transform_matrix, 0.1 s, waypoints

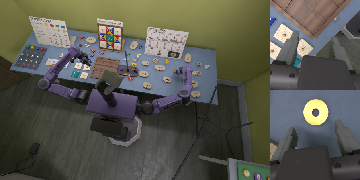R 596 -524 55, 39 18 -90, 42 -91 0, 74. L 440 356 243, 13 -22 -97, -86 -52 0, 58. Base. Camera -170 -205 1331, 35 7 -93, 18 -98 -1
right matrix: 0.821 0.419 0.387 0.596 0.380 -0.908 0.178 -0.524 0.426 0.001 -0.905 0.055; gripper: 0.074
left matrix: 0.499 -0.856 0.134 0.440 -0.827 -0.517 -0.219 0.356 0.257 -0.001 -0.966 0.243; gripper: 0.058
base: 0.000 0.000 0.000

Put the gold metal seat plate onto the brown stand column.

right matrix: 0.680 0.427 0.597 0.629 0.319 -0.904 0.283 -0.512 0.661 -0.002 -0.751 0.040
left matrix: 0.496 -0.859 0.129 0.441 -0.830 -0.513 -0.221 0.355 0.256 0.003 -0.967 0.243
